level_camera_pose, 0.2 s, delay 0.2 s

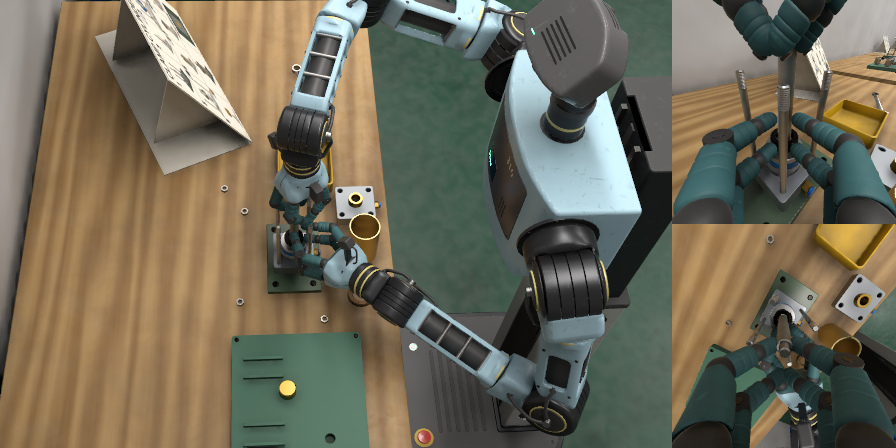R 0 1260 831, 0 100 0, 82 0 57, 9, tips 18 -12 130, 19 13 131, -19 5 130, -19 -5 130. L 5 1349 830, -74 17 65, 66 0 75, 13, tips 18 15 131, 19 -15 131, -19 -15 131, -19 15 131. Base. Camera 1447, 4 84 54, 100 -5 0
R500815458500600500582500557009t500500500i500500500m500500500r500500500 L501837457426517565566500575013t500500500i500500500m500500500r500500500 B500500500

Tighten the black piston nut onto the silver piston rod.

R496815457500600500590500457000t500526485i500461472m500464470r500536470 L501837457426517565566500575014
